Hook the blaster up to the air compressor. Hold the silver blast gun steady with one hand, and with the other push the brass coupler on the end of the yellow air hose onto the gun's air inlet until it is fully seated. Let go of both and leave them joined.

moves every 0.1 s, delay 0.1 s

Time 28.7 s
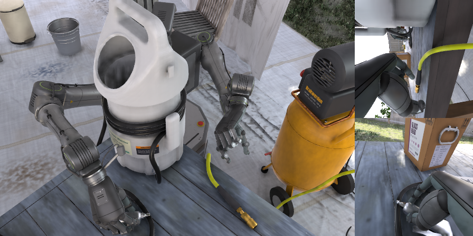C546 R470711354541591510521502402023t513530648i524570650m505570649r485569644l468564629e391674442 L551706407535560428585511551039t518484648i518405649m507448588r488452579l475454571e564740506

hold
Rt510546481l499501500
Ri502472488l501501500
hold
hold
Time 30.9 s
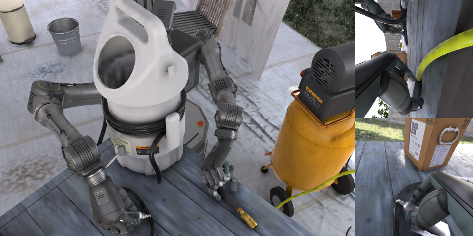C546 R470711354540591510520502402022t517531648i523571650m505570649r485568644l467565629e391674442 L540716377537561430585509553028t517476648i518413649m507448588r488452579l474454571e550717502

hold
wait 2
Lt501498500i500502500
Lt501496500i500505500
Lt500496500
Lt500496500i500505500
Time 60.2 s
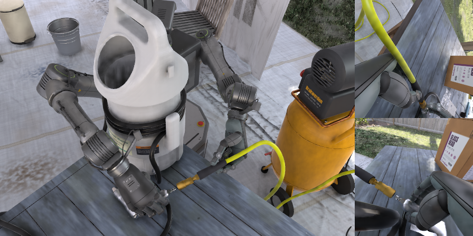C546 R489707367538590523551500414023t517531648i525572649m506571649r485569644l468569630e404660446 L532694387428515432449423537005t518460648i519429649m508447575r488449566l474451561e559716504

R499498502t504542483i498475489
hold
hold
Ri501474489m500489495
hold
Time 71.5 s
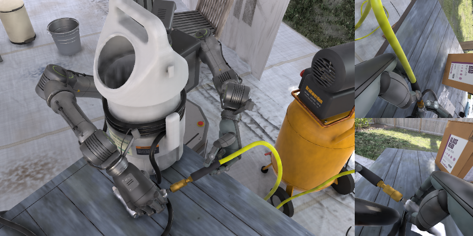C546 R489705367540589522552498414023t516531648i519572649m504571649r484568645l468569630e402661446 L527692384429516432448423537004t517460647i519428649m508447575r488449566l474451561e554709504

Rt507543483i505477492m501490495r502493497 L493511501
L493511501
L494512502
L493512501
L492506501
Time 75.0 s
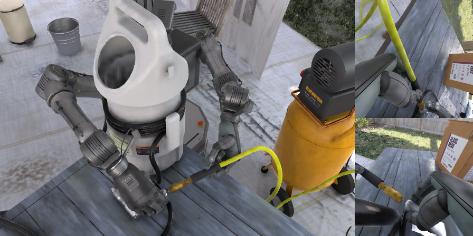C546 R489706367540589522551499414023t515531648i524573650m505571649r485568645l468569630e402661446 L527694384429515432448423537004t519458647i519427649m508447575r488449566l474451561e554712503

L493512502
L491506501
L490500500
L488494499
L487491499t502463482
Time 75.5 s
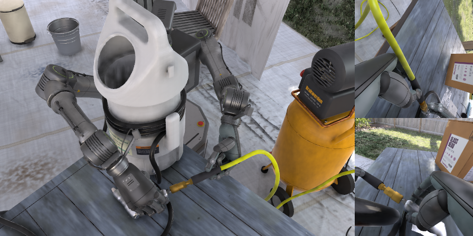C546 R489706367540589522551499414023t515531648i524573650m505571649r485568645l468569630e402661446 L527697384428515432448423537003t520457647i519426649m508447575r488449566l474451561e555716503

hold
L488495500
hold
hold
hold
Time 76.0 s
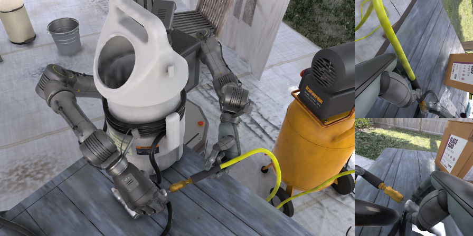C546 R489705367540589522551499414023t515531648i524573650m505571649r485569645l468569630e402661446 L527695384429515432448423537003t520457647i519426649m508447575r488449566l474451561e554713503

hold
hold
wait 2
L489499500
L488498500
L487496499
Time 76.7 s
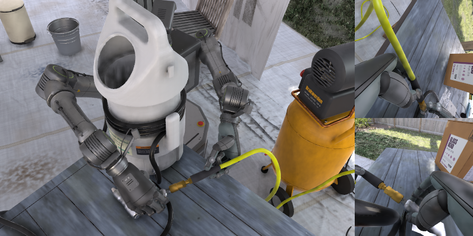C546 R489705367540589522551499414023t515531648i524573650m505571649r485569645l468569630e402661446 L527695384429516432448423537003t520457647i519426649m508447575r488449566l474451561e554712503

L486493499
L485490499
L484488499
L485493500
L488499500
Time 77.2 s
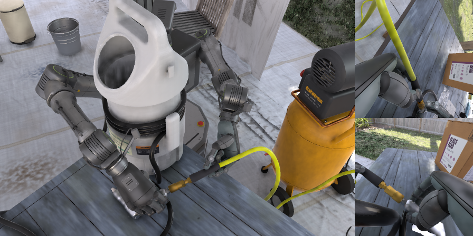C546 R489705367540589523551499414023t515531648i524573650m505571649r485569645l468569630e402661446 L526692383429516432448423537003t520457647i519426649m508447575r488449566l474451561e553709504

L490506501
L491509501
L491511502
L491511502
L492512501
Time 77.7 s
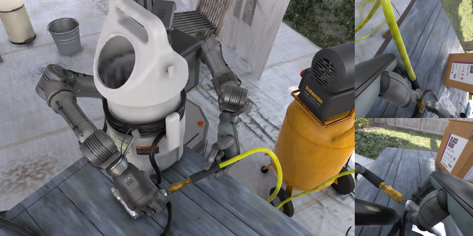C546 R489706367539589523552499414023t515531648i524573650m505571649r485568645l468569630e402661446 L526694384429516431448423537003t520457647i519426649m508447575r488449566l474451561e553711503

L492512501500501501500
L491508501
Ri500476490r501494497 L489502500
L487495499
L486492499
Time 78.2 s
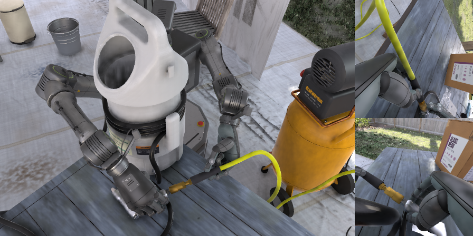C546 R489706367539589522551499414023t515531648i526573650m505571649r485568645l468569630e402661446 L527697384429515431448423537003t521457647i519425649m508447575r488449566l474451561e554715503

L485490499
L484489499
L484489499
L484488499
L486493499
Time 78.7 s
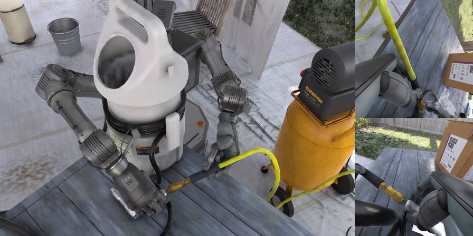C546 R489705367540589522551499414023t514531648i527573650m505571649r486569645l468569630e402661446 L525693383429516431448423536003t520457646i519425649m508447575r488449566l474451561e553710503

L488500500
L490506501
L491510501
L491511501
L491511502
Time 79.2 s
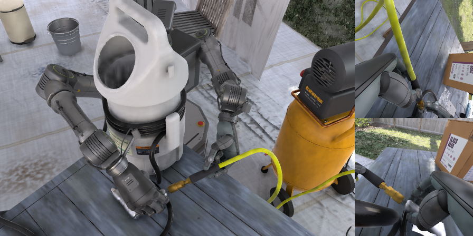C546 R489706367539589523551499414023t514531648i527573650m505571649r486569645l468569630e403661446 L526694383429516431447423536003t521457647i519425649m508447575r488449566l474451561e553710503

Ri497476490r500495498 L491512502
L492513501
L491509501
L489502500
L487495500
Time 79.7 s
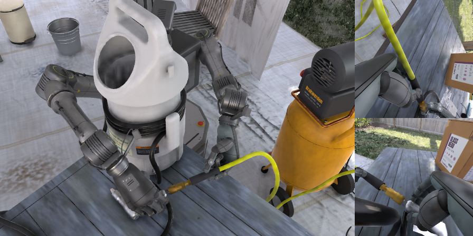C546 R489706367539589522551499414023t513531647i524573650m505571649r485569645l468569630e402661446 L526697384429515431448423537003t521456646i519425650m508447575r488449566l474451561e554715503

L486491499
L485490499
L485489498
L485489498
L484488499
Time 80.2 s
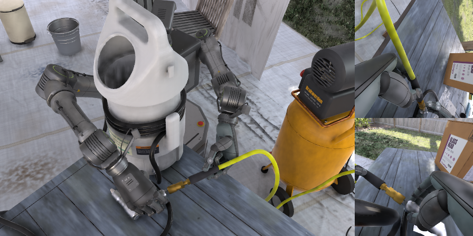C546 R489705367540589522551499414023t513531647i524573650m505571649r485569645l468569630e402661446 L525694383429516431448423536002t521456646i519424650m508447575r488449566l474451561e553711503

L486493500
L487499501
L490506501
L491510501
L491512501
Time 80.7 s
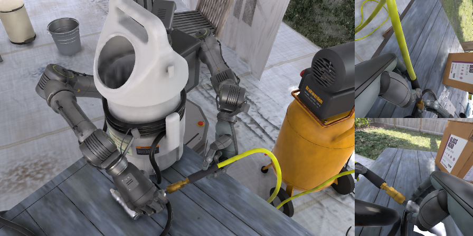C546 R489705367539589523551499414023t513531647i524573650m505571649r485569645l468569630e403661446 L524693383429516431447423536003t521456646i519425650m508447575r488449566l474451561e552708503

L491512501
L491512502
L492512502
L490508501
L489502500
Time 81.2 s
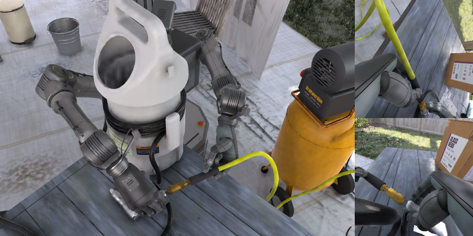C546 R489706367539589522551499414023t513531647i524573650m505571649r485569645l468569630e402661446 L525697383429515431448423537002t521456646i519424650m508447575r488449566l474451561e553714503

L487495499
L486491499
L486492499
hold
L487498500
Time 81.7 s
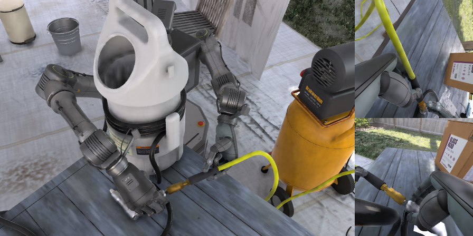C546 R489705367539589522551499414023t512531647i524573650m505571649r485569645l468569630e402661446 L525696383429515431448423537002t521455646i518424650m508447575r488449566l474451561e553712503

hold
hold
hold
hold
hold
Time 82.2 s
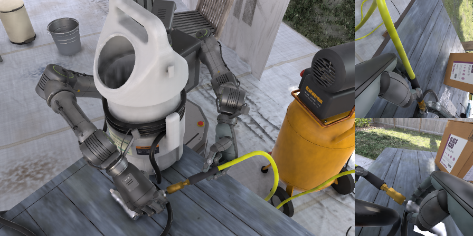C546 R489705367539589522551499414023t512531647i524573650m505571649r485569645l468569630e402661446 L525695383429516431448423536002t521455646i518424650m508447575r488449566l474451561e552712503

hold
hold
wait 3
R505499505500500500500
R506500505500499501500
R506501505500499502500
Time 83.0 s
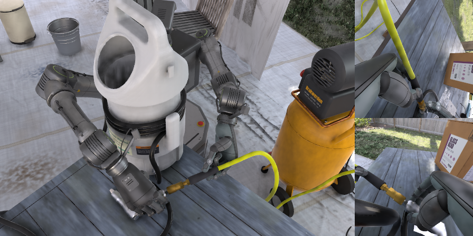C546 R489705367539589522551499414023t512531647i524573650m505571649r485569645l468569630e403661446 L525695383429516431448423536002t521455646i518424650m508447575r488449566l474451561e552712503

R507502505
R506501505
hold
hold
L487499500
L487497500
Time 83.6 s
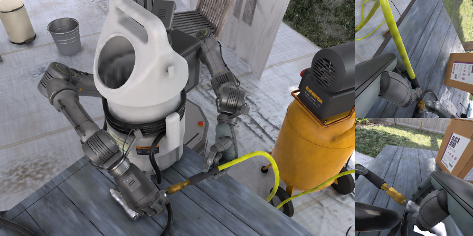C546 R489706367537590523552500415023t512531647i524573650m505571649r485569645l468569630e405659446 L525695383429516431447423536002t521455646i518423650m508447575r488449566l474451561e552712503

L486495499
L485493499
L485493499
R505500505 L486497500
L488502501
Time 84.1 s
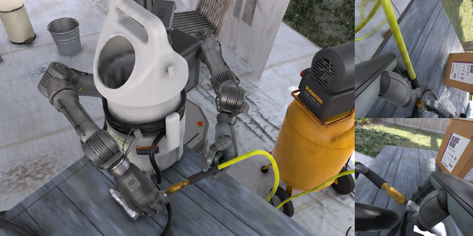C546 R489706367537590523552500414023t512531647i524573650m505571649r485569645l468569630e405659446 L524694383429516431447423536002t521455646i518423650m508447575r488449566l474451561e552709503

L490507501
L490510502
L490511502
L490511502
L489506500
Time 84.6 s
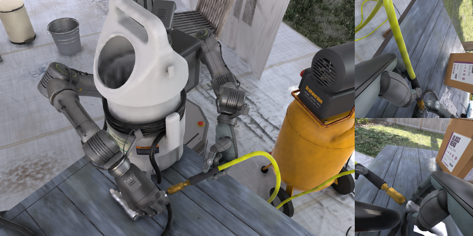C546 R490707368537590523552500415023t512531647i524573650m505571649r485569645l468569630e405659446 L525696383429516431447423536002t521455646i518423650m508447575r488449566l474451561e552712503

L488500500
L486494499
L485491499
L485490499
L485490499
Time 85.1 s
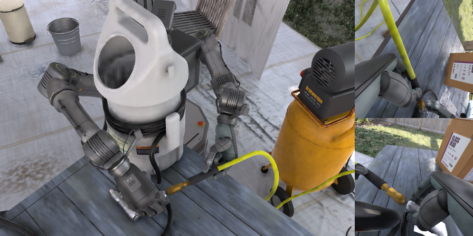C546 R489707367537590523552500414023t512531647i524573650m505571649r485569645l468569630e405659446 L524695383429516431448423536002t521455646i518423650m508447575r488449566l474451561e552712503

L486495500
L488501500
L489506501
L490508501
L490509501
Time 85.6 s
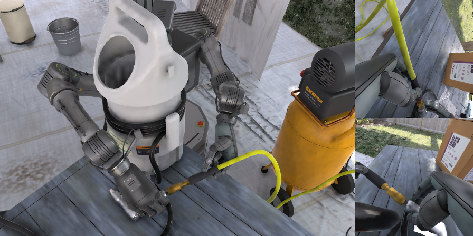C546 R489706367537590523552500415023t512531647i524573650m505571649r485569645l468569630e405659446 L524695383429516431447423536002t521455646i518423650m508447575r488449566l474451561e552710503

L490509501
L488505501
L487500500
L486496500
L486494499
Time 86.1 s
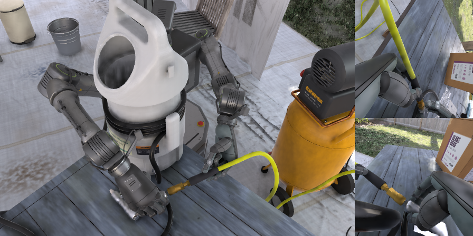C546 R489707367537590523552500414023t512531647i524573650m505571649r485569645l468569630e405659446 L525696383429516431448423536002t521455646i518423650m508447575r488449566l474451561e552713503

L486493499
L486492499
L487497500
L488502501
L489506501
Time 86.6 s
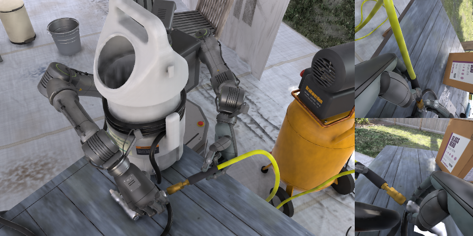C546 R489706367537590523552500414023t512531647i524573650m505571649r485569645l468569630e405659446 L524694383429516431447423536002t521455646i518423650m508447575r488449566l474451561e552710503

L489507501
hold
L488501500
L486497500
L486495500
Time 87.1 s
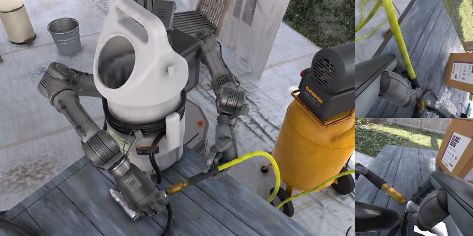C546 R490707367537590523552500414023t512531647i524573650m505571649r485569645l468569630e405659446 L524696383429516431447423536002t521455646i518423650m508447575r488449566l474451561e552712503

L486497500
L488501500
hold
hold
hold
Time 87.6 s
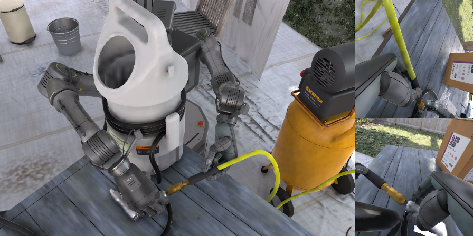C546 R489707367537590523552500415023t512531647i524573650m505571649r485569645l468569630e405659446 L524695383429516431447423536002t521455646i518423650m508447575r488449566l474451561e552711503

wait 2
L486499500
L486497500
L485495500
L484494499
L485496500
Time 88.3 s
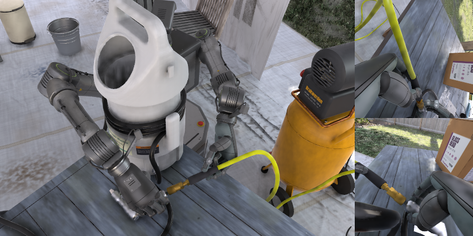C546 R489706367537590523552500414023t512531647i524573650m505571649r485569645l468569630e405659446 L524694383429516431447423536002t521455646i518423650m508447575r488449566l474451561e552710503

L486500500
L488505501
L489508501
L489510501
L489510501
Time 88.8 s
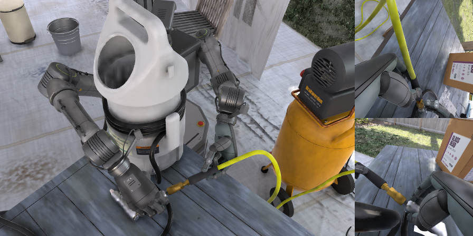C546 R489706367537590523552501415023t512531647i524573650m505571649r485569645l468569630e405659446 L524695383430516431447423536002t521455646i518423650m508447575r488449566l474451561e552710503

hold
L487503500
L486498500
L485495499
L485494499
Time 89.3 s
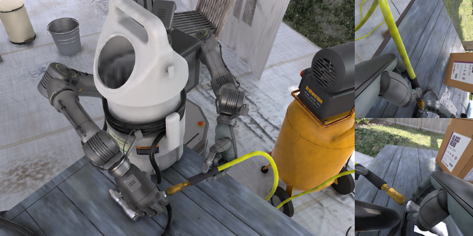C546 R489707367537590523552500414023t512531647i524573650m505571649r485569645l468569630e405659446 L524696383429516431448423536002t521455646i518423650m508447575r488449566l474451561e552713503

L485493499
hold
L486499500
L487504500
L488507501
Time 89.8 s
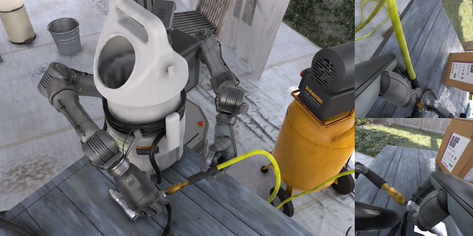C546 R489706367537590523552500414023t512531647i524573650m505571649r485569645l468569630e405659446 L524694383429516431447423536002t521455646i518423650m508447575r488449566l474451561e551710503

hold
L487503500
L486500500
hold
L486499500
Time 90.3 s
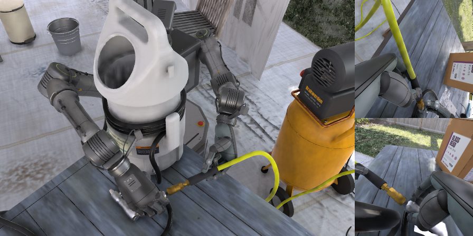C546 R489707367537590523552500414023t512531647i524573650m505571649r485569645l468569630e405659446 L524695383429516431447423536002t521455646i518423650m508447575r488449566l474451561e552712503

hold
hold
hold
L497498502500501500500
L496498503500502501500
L498497504
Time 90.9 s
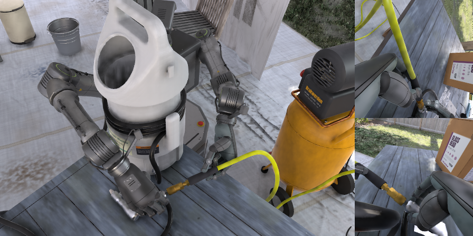C546 R489707367537590523552500414023t512531647i524573650m505571649r485569645l468569630e405659446 L524695383429516431447423536002t521455646i518423650m508447575r488449566l474451561e552711503

L499497505499502501500
L502496505
L504495506
L504495505
hold
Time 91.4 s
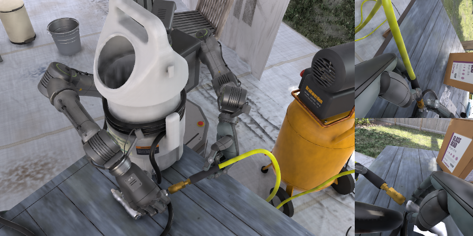C546 R490706368537590523552500415023t513531647i524573650m505571649r485569645l468569630e405659446 L525694384429516432448423537002t520455646i518424650m508447575r488449566l474451561e553712503

hold
Lt503465482
hold
Rt508543483
hold
hold
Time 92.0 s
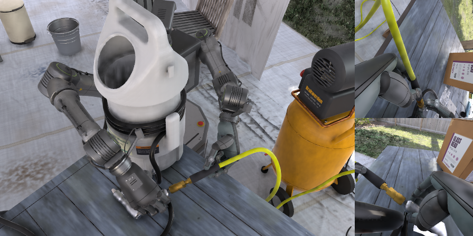C546 R491706368537590523552500415023t514531648i524573650m505571649r485569645l468569630e405659446 L526694384428516432448423537002t520455646i518424650m508447575r488449566l474451561e554712503

hold
hold
hold
R497500501499501501500 L499500501499501501500
R494501500499501502500 L495504500499502502500
R489503499498502504500 L491509497499503503500
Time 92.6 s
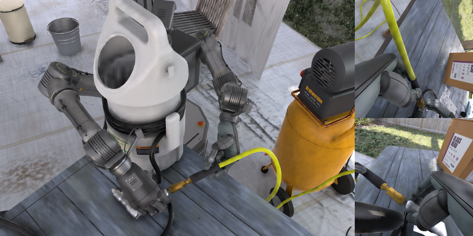C546 R491706368537590523552500415023t514531648i524573650m505571649r485569645l468569630e405659446 L526694384428515432448423537002t520455646i518424650m508447575r488449566l474451561e554712503

R486504497498502505500 L487512496499504504500
R484504497498502505500t507542483 L485513495499505504500
R484504497498502505500 L485513495500505504500
R486504498498502504500 L488511496500504503500
R490503500 L490507497500503502500
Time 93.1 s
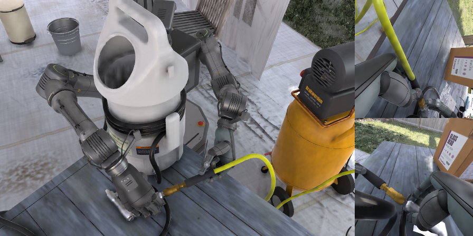C546 R485708367532592520550501414023t513531647i524572650m505571649r485569645l468569630e402661446 L522699382424512436453421540002t520455646i518424650m508447575r488449566l474451561e552714503

R494502501
hold
hold
hold
hold
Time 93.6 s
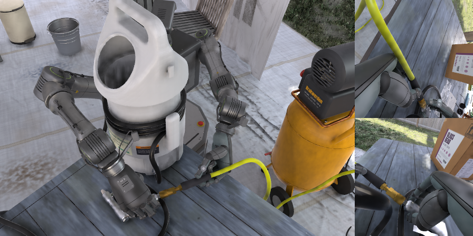C546 R483709366531593519549501413023t513531647i524573650m505571649r485569645l468569630e400662446 L519701381423511437456420541002t520455646i518424650m508447575r488449566l474451561e551713503

hold
hold
hold
hold
Rt506542483
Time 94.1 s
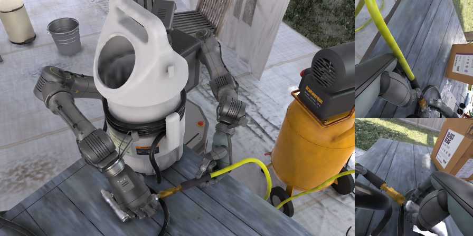C546 R483709366530593519549501413023t513531647i524573650m505571649r485569645l468569630e400662446 L519701381423511437456420541002t520455646i518424650m508447575r488449566l474451561e551713503

L498499502500501501500t502479492i504527491
Lt500498499i500503499
R500500502 Lt500501500i500499500
hold
R500499502500500500500 Lt500501500i500501500
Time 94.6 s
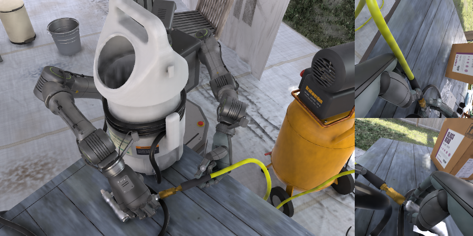C546 R483709366530593519549501413023t513531647i524573650m505571649r485569645l468569630e400662446 L519701381422510438457420541005t520456646i518420650m508447575r488449566l474451561e551713503

Lt500502500i500501499
Lt500505500i500498499
Lt499511501i501496499m500501506r500502505l500500503
Lt499515502i501493499m500501507r500502504l500501504
L500498503t499515502i501490499m500499508r500502508l501502507
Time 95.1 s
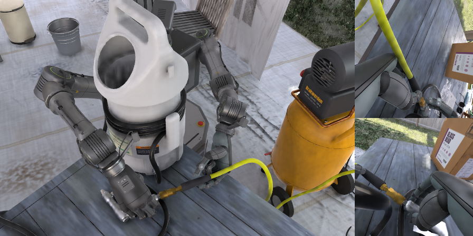C546 R483709366530594519549502413023t513531647i524573650m505571649r485569645l468569630e400662446 L519701381422510438457420541014t519464647i518415649m508448578r488450569l474451562e551713503

Lt499512501m500500507l501501504
Li499498500m500501506l500500503
Li499503501m500501504r500500502l500500502
Lr500500502l500500502
R498498501 Li500502500r500500502
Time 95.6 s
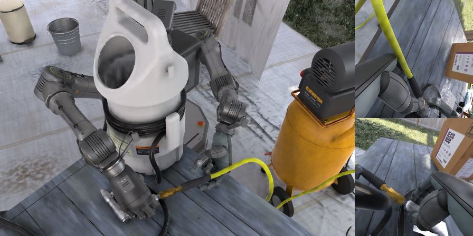C546 R483709366530594519549502413023t513531647i524573650m505571649r485569645l468569630e400662446 L519701381422510438457419541031t518478648i518409649m508448588r488451576l474452568e551713503

R496499500499501500500 Lm500500501r500500502l501501501
R494499497
R491500495498502501500 Lr500501501l501501501
R489499493497503501500 L501498505
R487500491497503501500t505542483 L504498511l500500501
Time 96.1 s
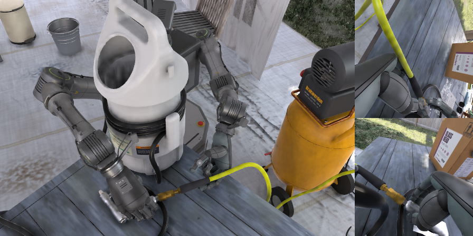C546 R481710364530594517548501412023t513531647i524573650m505571649r485569645l468569630e400663445 L519701381422510438457419541032t518478648i518409649m508448589r488452578l475453570e551713503

R487500491496503501500 L508497520
R487501490497503501500 L513497529
R487501491496503501500 L517495537i501504500
R487500491496503501500 L521495544i501502500
R487499491496503501500 L525494551
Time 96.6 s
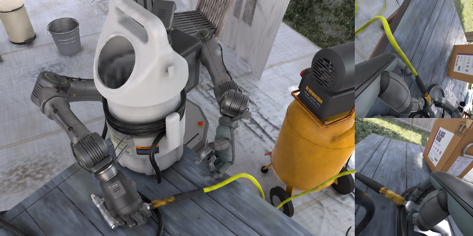C546 R476711359528595512544498410023t512531647i524573650m505571649r485570645l468569630e396666444 L523700390422510438457420541031t518478648i518411649m508448589r488452578l475453571e556723503

R487498491496503501500 L529493556i500499500
R487498491497503501500 L532493560
R487499491497503500500 L534493562
R487499492497503500500 L532493559
R489499494497503501500 L528494551500501500500
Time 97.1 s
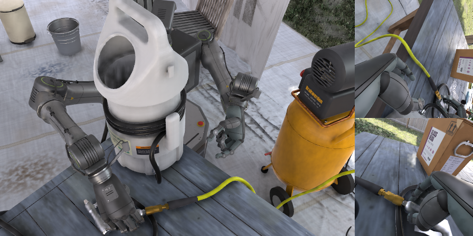C546 R471712355527596506541494409023t512531647i524572650m505572649r485570645l468569630e393670443 L535698411423510437457420541031t518478648i518410649m508448589r488452578l475453571e565739506

R492499496 L520495538
R495498498 L512497524
hold
hold
hold
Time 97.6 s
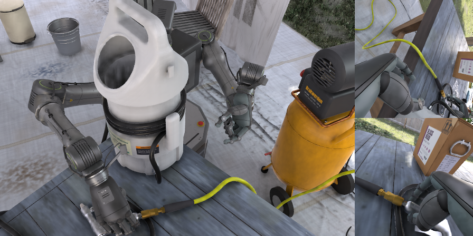C546 R469712353526596504539493408023t511531647i524572650m505572649r485571645l468569630e392673442 L541696423423510437457420541031t518478648i518410649m508448589r488452578l475453571e573744509

Rt508542483r501492497
hold
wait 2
L499498501
L499498500
hold
